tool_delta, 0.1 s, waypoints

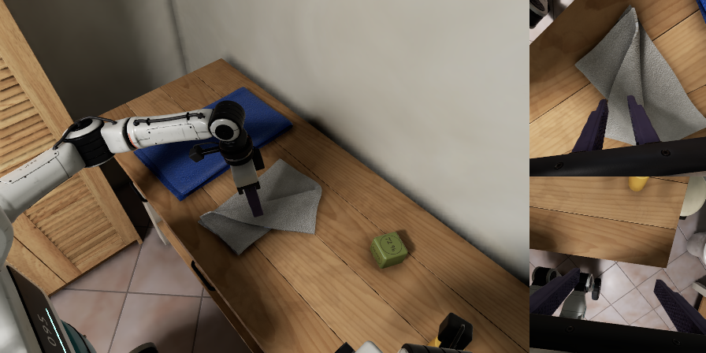R 126 580 47, 0 100 0, 64 0 -77, 128. L -39 734 504, 17 98 -8, -23 12 97, 34. Camera 813, -2 78 63, 100 2 0

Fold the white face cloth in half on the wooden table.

R500500500500500500500 L420461526492496536500
